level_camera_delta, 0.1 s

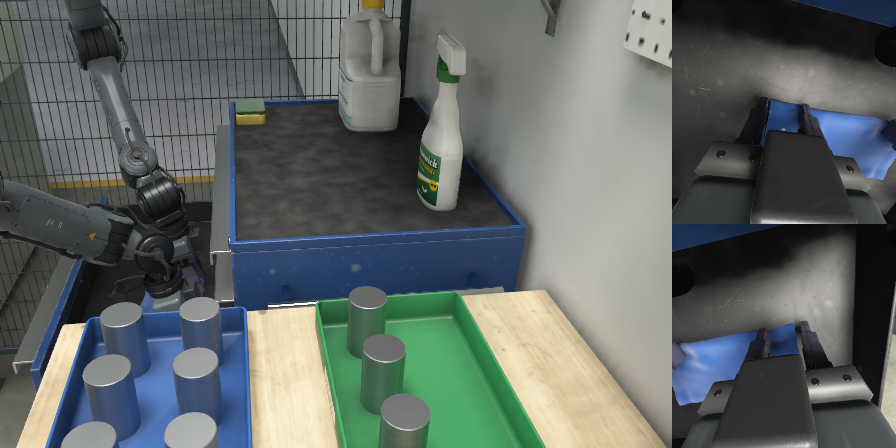R -252 742 899, 26 96 4, 16 0 -99, 45. L -281 742 1090, 26 96 4, 15 0 -99, 45. Camera 1430, 1 48 88, 100 -2 0

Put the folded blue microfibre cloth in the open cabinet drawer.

R500492498 L499492503500500500500
